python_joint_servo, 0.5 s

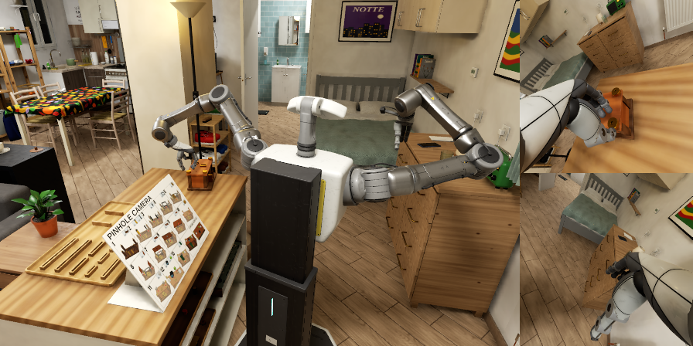R joints 76 71 -31 111 -102 102 -129, 546 -238 327, 0 0 -100, 100 0 0, 104, tips 9 -10 133, 25 112 135, 7 113 135, -11 113 131. L joints 110 69 117 84 -105 -98 -154, 206 690 135, 0 0 -100, -85 53 0, 30, tips 15 -28 134, 25 -75 135, 7 -74 135, -11 -44 71. Torso joints 697. Base. Camera -930 -368 808, 79 44 -42, 49 -87 0
right.servo_j([1.324, 1.238, -0.541, 1.938, -1.783, 1.776, -2.246])
right.gripper.move(0.104)
right.move_thumb(0.009, -0.010, 0.133)
right.move_index(0.025, 0.112, 0.135)
right.move_middle(0.007, 0.113, 0.135)
right.move_ring(-0.011, 0.113, 0.131)
left.servo_j([1.925, 1.212, 2.046, 1.465, -1.837, -1.702, -2.693])
left.gripper.move(0.030)
left.move_thumb(0.015, -0.028, 0.134)
left.move_index(0.025, -0.075, 0.135)
left.move_middle(0.007, -0.074, 0.135)
left.move_ring(-0.011, -0.044, 0.071)
torso.move(0.697)
base.move(0.000, 0.000, 0.000)

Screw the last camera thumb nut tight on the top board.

left.servo_j([1.918, 1.215, 2.055, 1.466, -1.839, -1.698, -2.695])
left.gripper.move(0.031)
left.move_thumb(0.014, -0.028, 0.134)
left.move_index(0.025, -0.075, 0.136)
left.move_ring(-0.011, -0.043, 0.071)
